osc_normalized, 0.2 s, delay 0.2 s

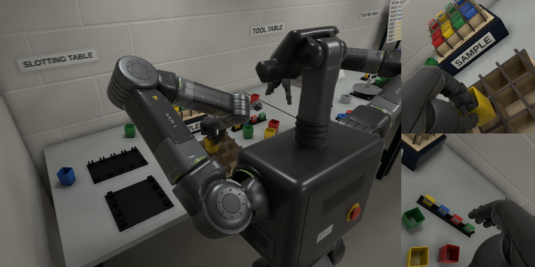R 425 -365 204, 0 0 -100, 100 0 0, 96, tips 15 -12 123, 21 106 124, 4 106 125, -13 107 122, -28 104 102. L 394 -19 130, 12 1 -99, -99 0 -12, 0, tips 15 -39 124, 23 -52 125, 6 -53 125, -10 -43 56, -22 -42 51. Base. Camera -223 430 634, 72 -45 -53, -54 -84 -1

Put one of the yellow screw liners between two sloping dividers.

[0.000, 0.000, 0.000, 0.000, 0.000, 0.000, -1.00, 0.000, 0.000, 0.000, 0.000, 0.000, 0.000, 0.000, 0.000, 0.000, 0.000, 0.000, 0.000, 0.000, 0.000, 0.000, 0.006, 0.013, -0.060, 0.002, -0.011, -0.001, 1.00, 0.000, 0.000, 0.000, 0.000, 0.000, 0.000, 0.000, 0.000, 0.000, 0.000, 0.000, 0.000, 0.000, 0.000, 0.000, 0.000, 0.000, 0.000]
